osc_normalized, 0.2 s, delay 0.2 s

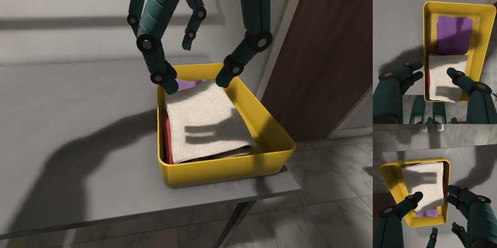R 361 -49 961, 18 7 -98, 1 100 7, 46, tips 0 -32 146, 12 31 147, -12 31 147. L 507 -25 959, 9 -3 -100, -2 -100 3, 46, tips 0 32 145, 12 -31 146, -12 -31 147. Base. Head -8 42. Camera 191 -12 1040, 74 -10 -67, -14 -99 0

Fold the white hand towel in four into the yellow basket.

[-0.002, -0.099, 0.083, -0.017, -0.056, -0.014, 0.23, 0.000, 0.000, 0.000, 0.000, 0.000, 0.000, 0.000, 0.000, 0.000, 0.048, -0.024, 0.084, -0.054, -0.043, -0.013, 0.23, 0.000, 0.000, 0.000, 0.000, 0.000, 0.000, 0.000, 0.000, 0.000, 0.000, 0.000, 0.000, 0.000, 0.000]
